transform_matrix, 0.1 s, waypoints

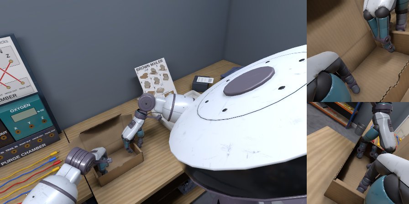R 675 -57 46, -1 0 -100, 1 100 0, 16, tips 20 33 153, 23 85 155, 9 55 85. L 668 114 23, -3 -8 -100, -90 43 -1, 17, tips 23 -32 153, 23 -85 155, 9 -54 93. Base. Camera 16 202 808, 70 -42 -57, -56 -82 -9
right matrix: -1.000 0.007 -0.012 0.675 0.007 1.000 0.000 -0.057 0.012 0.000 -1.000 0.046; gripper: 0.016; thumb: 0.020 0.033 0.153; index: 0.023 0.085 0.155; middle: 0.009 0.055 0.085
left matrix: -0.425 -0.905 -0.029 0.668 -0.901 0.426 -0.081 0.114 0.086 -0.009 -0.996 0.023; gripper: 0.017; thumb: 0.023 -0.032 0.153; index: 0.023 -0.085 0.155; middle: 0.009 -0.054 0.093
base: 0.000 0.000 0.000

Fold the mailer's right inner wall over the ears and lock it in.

right matrix: -1.000 0.009 -0.024 0.678 0.009 1.000 0.001 -0.055 0.024 0.000 -1.000 0.046; gripper: 0.020; thumb: 0.020 0.030 0.153; index: 0.023 0.086 0.155; middle: 0.009 0.053 0.091
left matrix: -0.423 -0.905 -0.033 0.667 -0.902 0.425 -0.078 0.113 0.085 -0.003 -0.996 -0.003; gripper: 0.001; thumb: 0.028 -0.046 0.151; index: 0.023 -0.081 0.155
